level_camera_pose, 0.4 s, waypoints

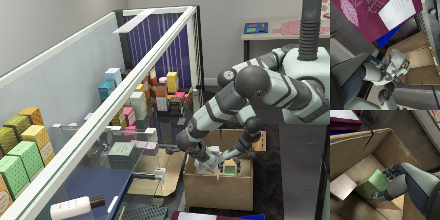R 184 961 1191, -1 100 -8, -98 0 22, 60, tips 13 3 104, 18 76 105, 3 76 105, -11 76 102. L 67 733 1012, 16 37 92, -48 -78 40, 0, tips 8 -39 103, 18 -40 105, 3 -45 108, -10 -38 102. Base. Camera 1093, -5 46 88, 99 11 0
R546740548499600492402500522060t500500500i500500500m500500500r500500500 L517683503516537592452422540000t500500500i500500500m500500500r500500500 B500500500

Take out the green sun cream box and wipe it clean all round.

R546748548498600492402500522061t501500500i500499500 L517683503516536592452422540000t508474486i497516492m502516491
